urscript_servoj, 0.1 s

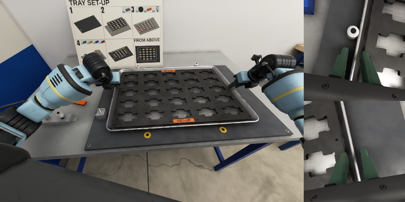R joints 95 25 -40 50 -129 75 -5, 757 -315 38, 46 13 -88, 27 -96 0, 24. L joints 79 45 -45 103 -139 94 55, 606 321 41, 48 15 -86, 29 -96 0, 24. Torso joints 405. Base. Camera 191 17 433, 66 15 -73, 22 -98 0
servoj([1.6531, 0.4354, -0.7005, 0.8695, -2.2581, 1.3145, -0.0911]) # right
rq_move(198) # right
servoj([1.3833, 0.7834, -0.7859, 1.8004, -2.4279, 1.6400, 0.9603]) # left
rq_move(199) # left
set_torso([0.405])
set_base([0.000, 0.000, 0.0000])

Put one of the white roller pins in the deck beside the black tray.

servoj([1.6514, 0.4374, -0.6998, 0.8741, -2.2579, 1.3156, -0.0894]) # right
servoj([1.3826, 0.7838, -0.7864, 1.8026, -2.4295, 1.6404, 0.9616]) # left
set_base([0.000, 0.000, 0.0006])
